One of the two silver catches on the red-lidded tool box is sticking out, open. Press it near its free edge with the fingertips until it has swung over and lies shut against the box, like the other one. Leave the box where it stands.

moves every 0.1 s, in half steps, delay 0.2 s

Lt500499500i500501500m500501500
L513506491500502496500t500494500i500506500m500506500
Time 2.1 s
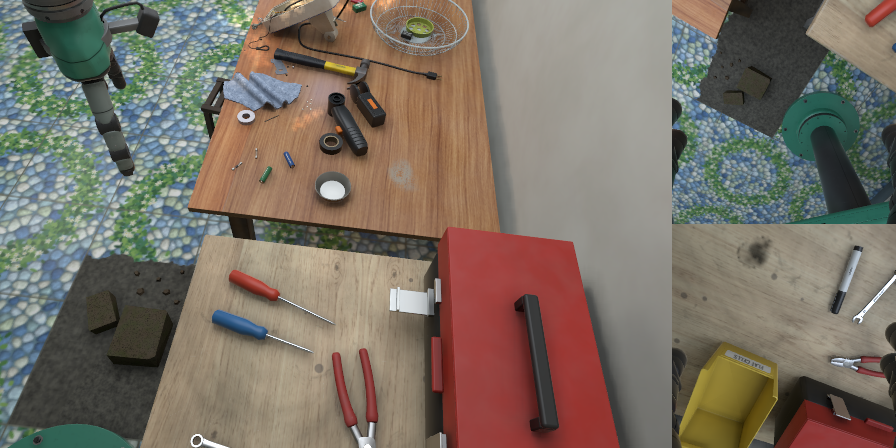C557 R491585215500600499464501593126t500425646i512574647m488574647e431502204 L440598352501600501536501407126t500575645i512426647m488426647e385518322

L538514477501506488500t500488500i500512500m500512500
L563522461503510480500t500488500i500512500m500512500
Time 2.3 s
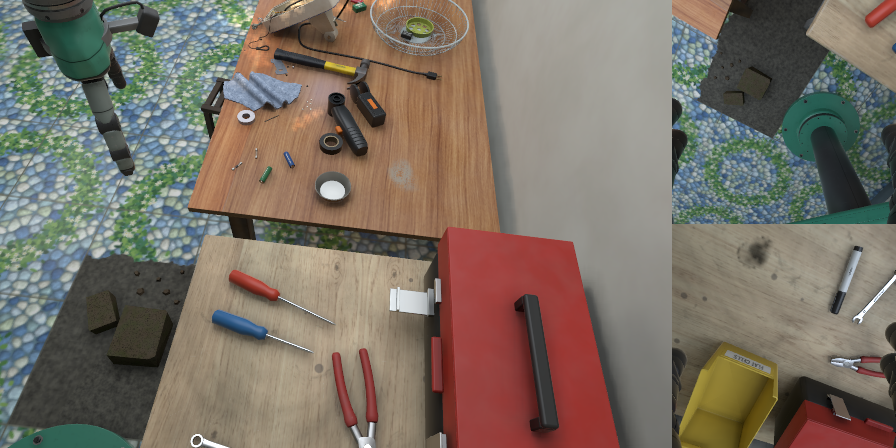C557 R491585215500600499464501593126t500425646i512574647m488574647e431502204 L440598352501600501536501407126t500574646i512427647m488427647e385518322

L584528453505514472500t500490500i500511500m500511500
L592530448505516468500t500493500i500511500m500511500
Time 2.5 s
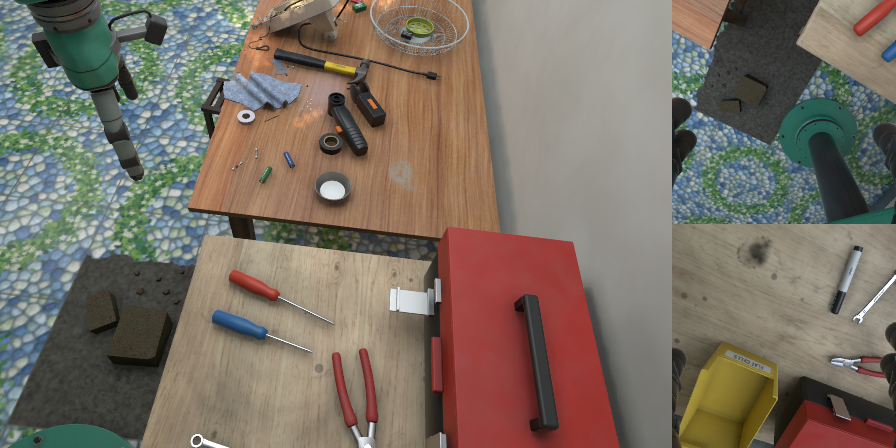C557 R491585215500600499464501593126t500425646i512574647m488574647e431502204 L445600349506600501534499406115t500567646i512435647m488435647e385518321

L594532447504516466500t500495500i500511500m500511500
L593534445504514466500t500495500i500511500m500511500
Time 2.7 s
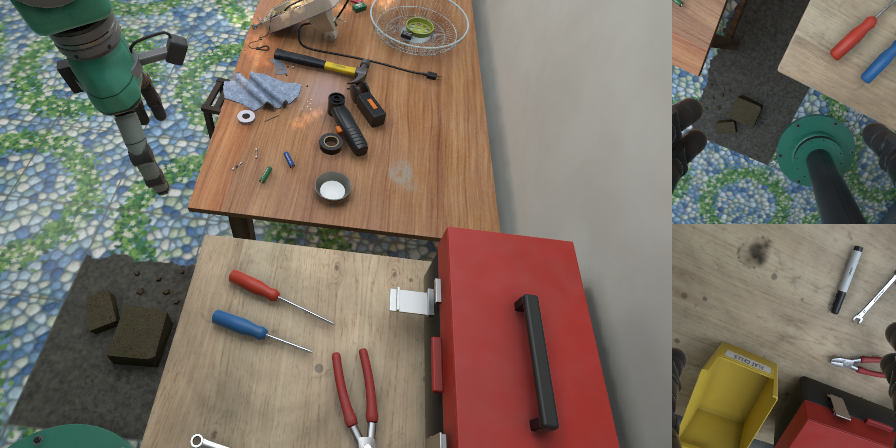C557 R491585215500600499464501593126t500425646i512574647m488574647e431502204 L454603343515599502528498404103t500561646i512441647m488441647e387519318

L595536444503514464500t500494500i500511500m500511500
L598540445503516464500t500493500i500511500m500511500
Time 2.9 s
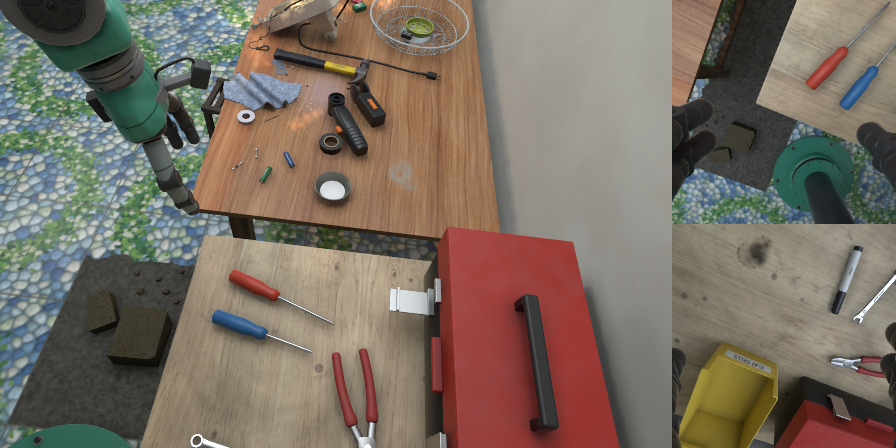C557 R491585215500600499464501593126t500425646i512574647m488574647e431502204 L464606338526597503523496403092t500557646i512448647m488448647e389521315

L597544448504516466500t500492500i500512500m500512500
L598544450506516465500t500491500i500512500m500512500
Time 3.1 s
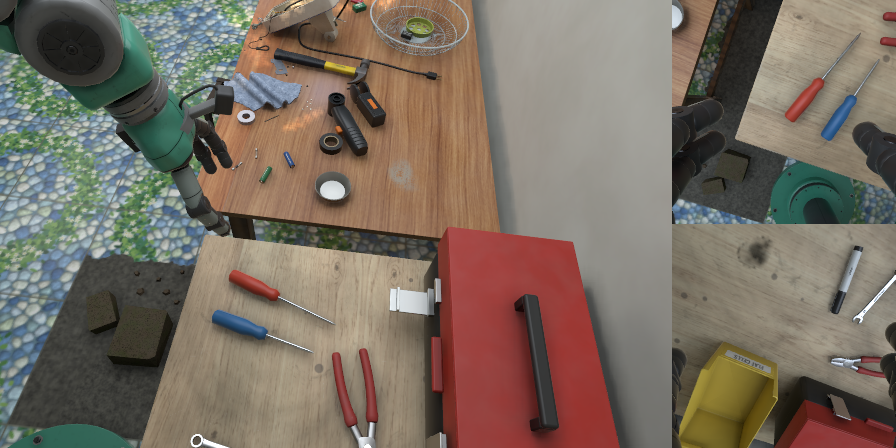C557 R491585215500600499464501593126t500425646i512574647m488574647e431502204 L474610332537593502518495402083t500554646i512454647m488454647e391523313

L596544451505516463500t500491500i500512500m500512500
L593548454505516463500t500491500i500512500m500512500
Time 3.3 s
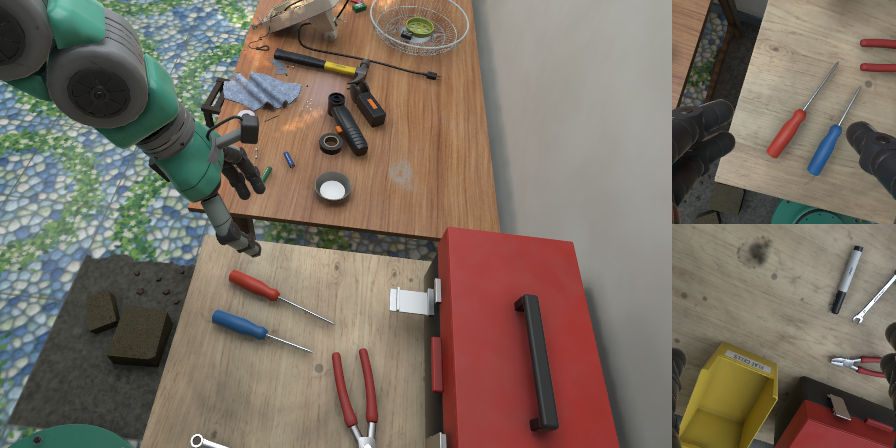C557 R491585215500600499464501593126t500425646i512574647m488574647e431502204 L485614327547588501511495401071t500549646i512461647m488461647e394527311

L593554457505516463500t500491500i500513500m500513500
L589558463503514464500t500489500i500513500m500513500
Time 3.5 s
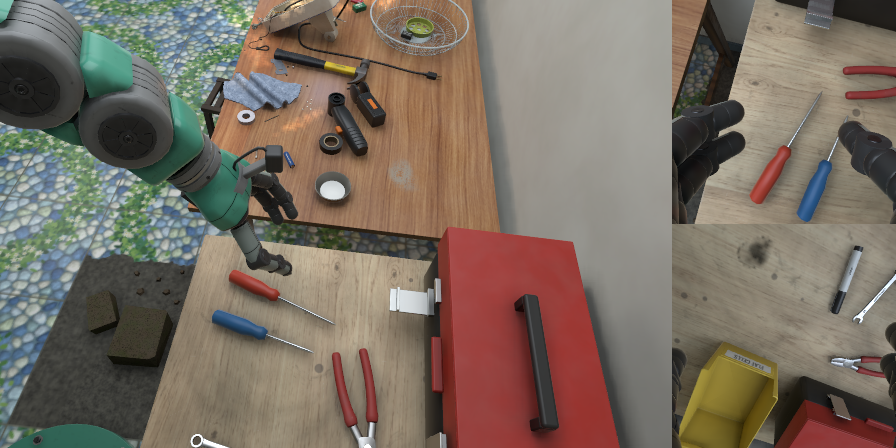C557 R491585215500600499464501593126t500425646i512574647m488574647e431502204 L495619322557582499505496400059t500544646i512468647m488468647e398532310

L584562471504514466500t500488500i500513500m500513500
L568558479504512470500t500487500i500512500m500512500
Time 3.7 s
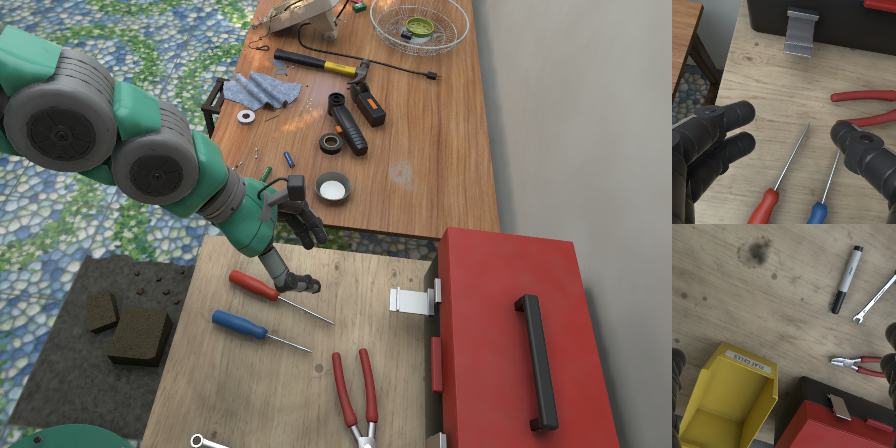C557 R491585215500600499464501593126t500425646i512574647m488574647e431502204 L505624318566575497499497400046t500539646i512475647m488475647e403539311

L550552487505510475500t500487499i500506499m500506499
L528540494t500486499i500504499m500504499
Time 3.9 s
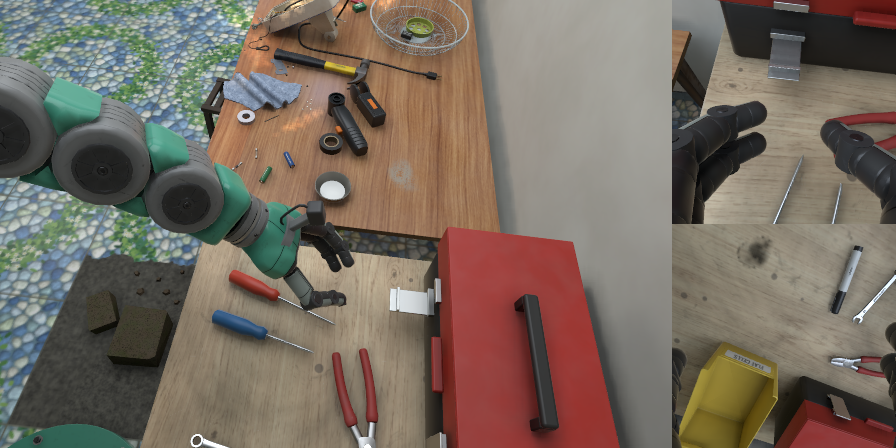C557 R491585215500600499464501593126t500425646i512574647m488574647e431502204 L513631315573568494493498400032t500531646i512483647m488483647e407547313

L511522499502502492500t500487500
L503506501t500495498i500506498m500506498
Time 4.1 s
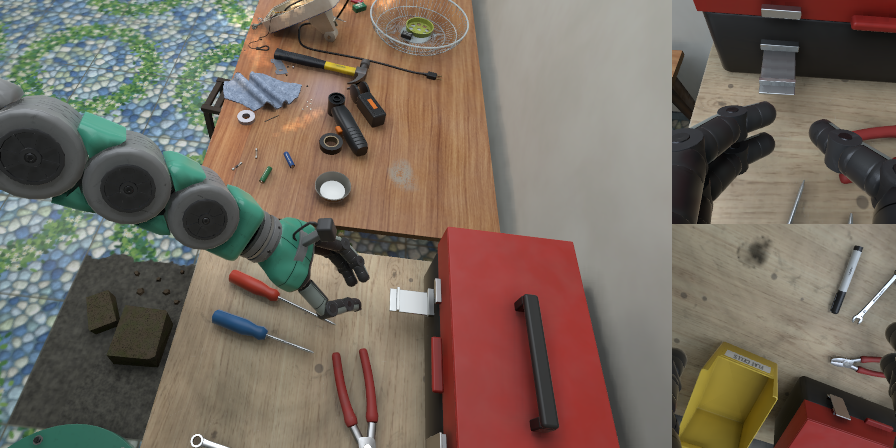C557 R491585215500600499464500593126t500425646i512574647m488574647e431502204 L518635314577563492490500400019t500523646i512487647m488487647e409556316

R500500500 Lt500499500i500501500m500501500
Lt500498499
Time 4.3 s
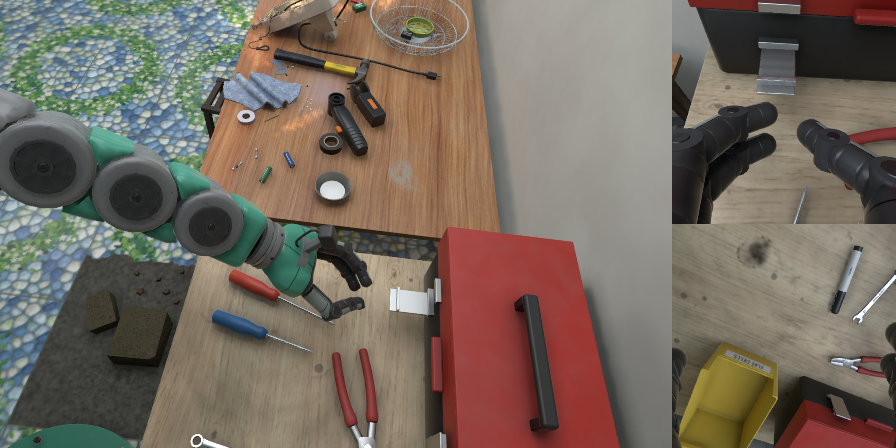C557 R491585215500600499464500593126t500425646i512574647m488574647e431502204 L519637314578562492490501401011t500516646i512488646m488488646e410560316

L504508498t500490498i500504499m500504499
L512526498t500497501i500499501m500499501
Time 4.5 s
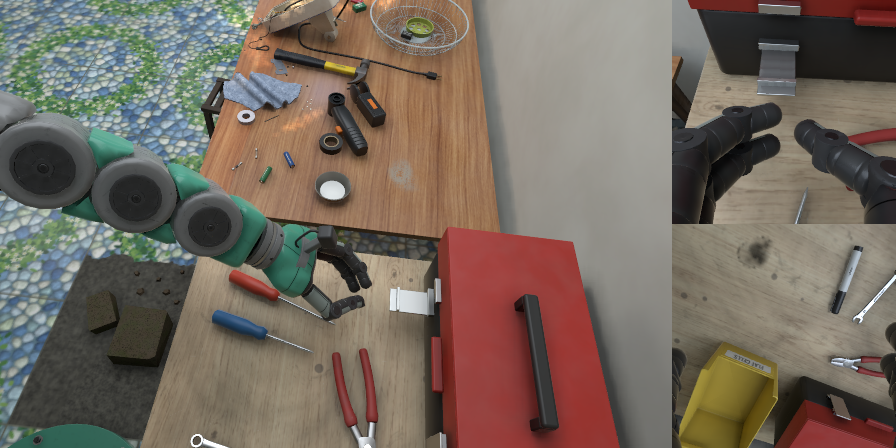C557 R491585215500600499464501593126t500425646i512574647m488574647e431502204 L519637314579561493490501401008t500516645i512490646m488490646e409561316

L519544497t500497499i500503499m500503499
L521554498t500503501i500497501m500497501
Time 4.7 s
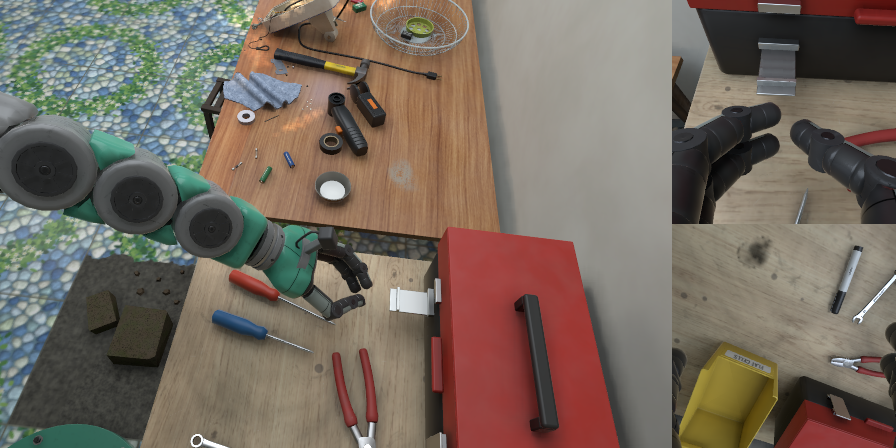C557 R491585215500600499464501593126t500425646i512574647m488574647e431502204 L519638313579561493490501401002t500511644i512491646m488491646e410561316

L523552497t500502501
L528546496
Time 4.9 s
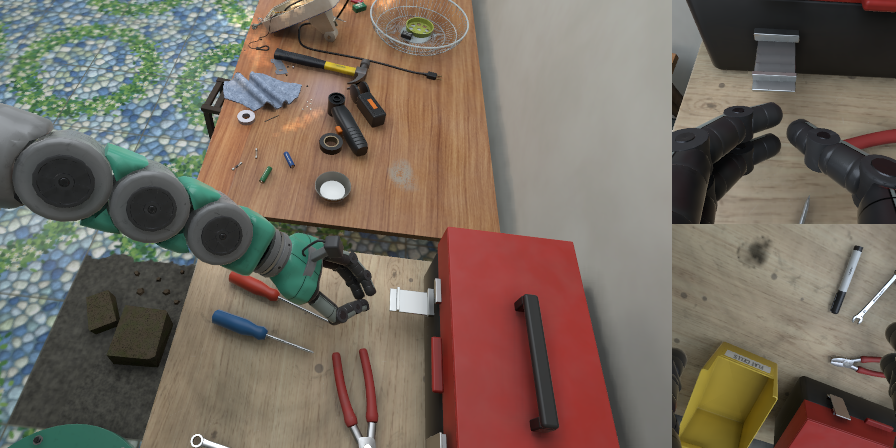C557 R491585215500600499464501593126t500425646i512574647m488574647e431502204 L521643313579561492489501401002t500510644i512491646m488491646e412565315

L533526498
L532514496
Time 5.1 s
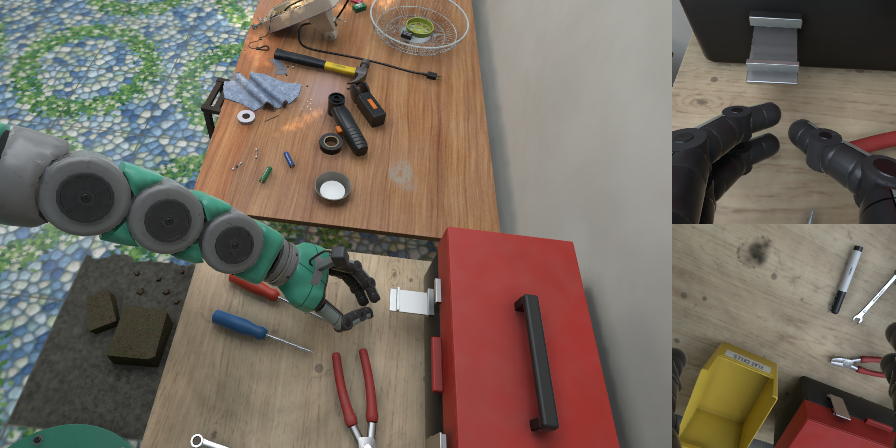C557 R491585215500600499464501593126t500425646i512574647m488574647e431502204 L524648313578561492489501401006t500512645i512489646m488489646e414572313

L527496499
L517478498
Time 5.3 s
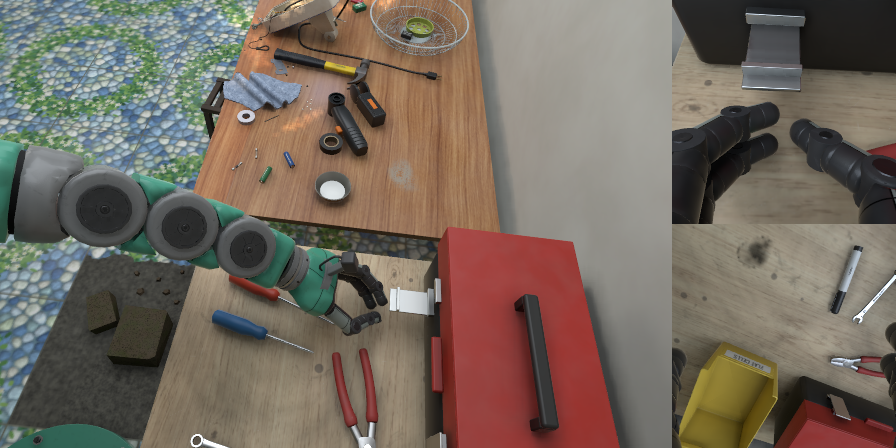C557 R491585215500600499464501593126t500425646i512574647m488574647e431502204 L527650313579561492489501401007t500513646i512489646m488489646e417576310

L509458500
L506448499e496468500
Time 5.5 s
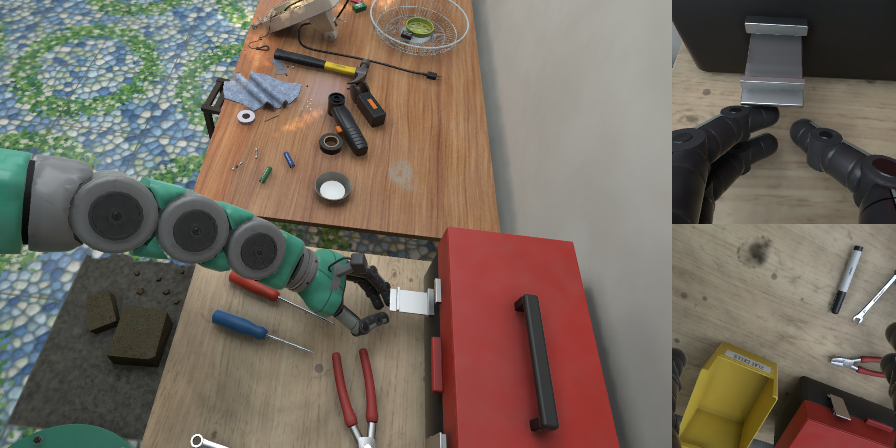C557 R491585215500600499464501593126t500425646i512574647m488574647e431502204 L530650313578561492490501401007t500513646i512489646m488489646e419578307

L509444500e498470496
L519446497
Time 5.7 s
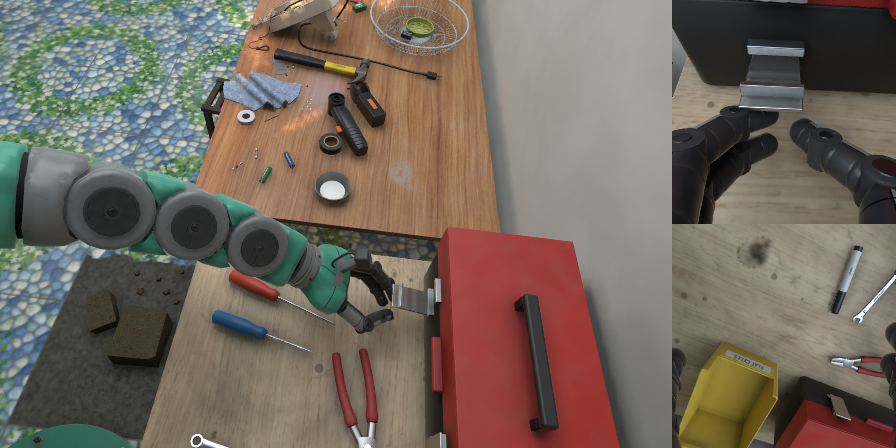C557 R491585215500600499464501593126t500425646i512574647m488574647e431502204 L530645312579561493490501401007t500513646i512488647m488489646e419575307

R500500500 L527454499
L531466495
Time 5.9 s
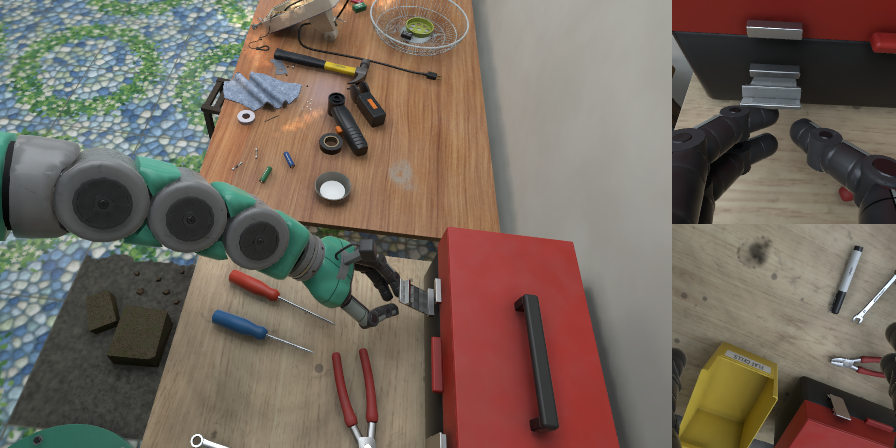C557 R491585215500600499464501593126t500425646i512574647m488574647e431502204 L532640312579561493490501401007t500513646i512488647m488489646e419572307

L531474495i500501500
L528480496
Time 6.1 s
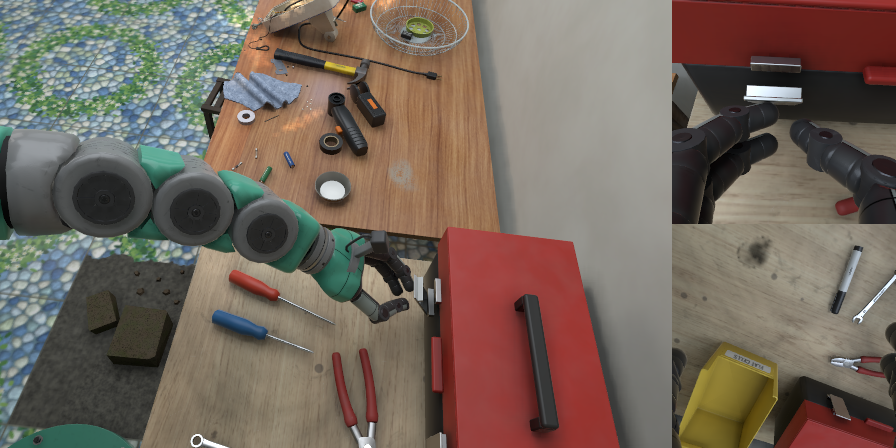C557 R491585215500600499464501593126t500425646i512574647m488574647e431502204 L534635312578562492490501401007t500513646i512488647m488489646e421570305

L516494496
hold
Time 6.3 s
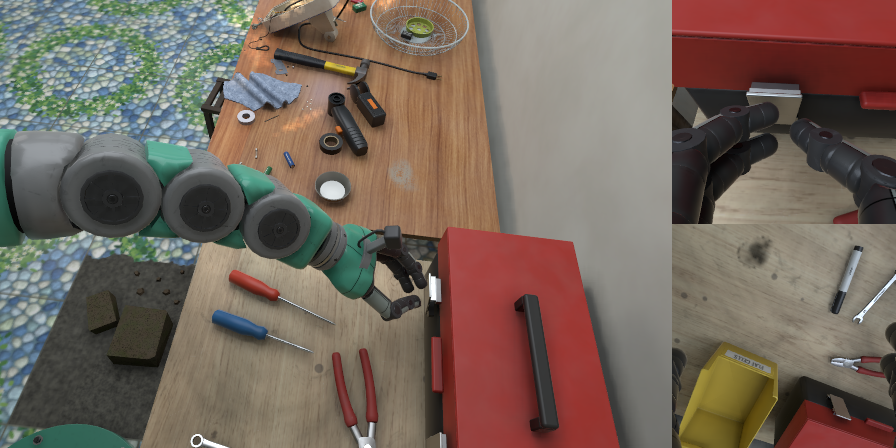C557 R491585215500600499464501593126t500425646i512574647m488574647e431502204 L538632312579561492490501401007t500513646i512489647m488489646e423571303

L503498501
L502498499i500499500
